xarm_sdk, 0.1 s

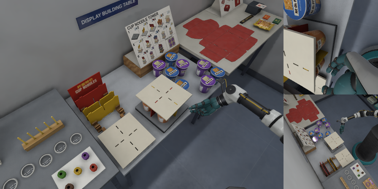R 439 -415 174, 49 86 -9, 14 -18 -97, 31, tips 16 24 124, 23 70 126, 6 70 125, -10 40 66, -21 39 60. Base. Camera 253 127 975, 45 -40 -80, -67 -74 0
arm.set_servo_cartesian([439.0, -414.9, 174.0, -95.4, -12.0, -28.6])
arm.set_gripper_position(275)
arm.move_thumb(15.6, 23.8, 124.3)
arm.move_index(23.3, 69.6, 125.7)
arm.move_middle(5.7, 70.0, 124.8)
arm.move_ring(-9.6, 40.3, 66.1)
arm.move_little(-21.4, 38.9, 59.7)
base.move(0.0, 0.0, 0.0)

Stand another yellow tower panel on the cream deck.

arm.set_servo_cartesian([445.7, -413.4, 181.5, -101.7, -13.1, -20.0])
arm.set_gripper_position(274)
arm.move_thumb(15.6, 23.3, 123.7)
arm.move_index(23.4, 70.0, 125.2)
arm.move_middle(5.6, 69.9, 124.8)
arm.move_little(-21.0, 39.3, 59.0)
